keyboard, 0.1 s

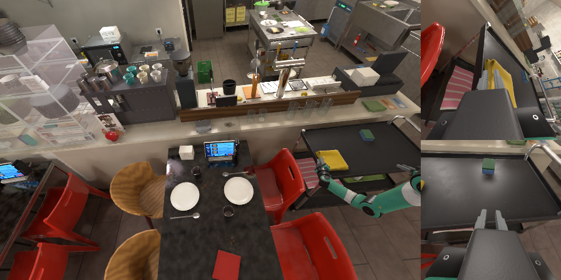R 1164 1079 571, 7 62 78, 100 0 -9, 20. L 706 1119 667, 35 37 86, 59 -80 10, 13. Base. Camera 2026, -6 78 62, 100 7 0

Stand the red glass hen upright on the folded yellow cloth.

L> a2 r13 s3 j4
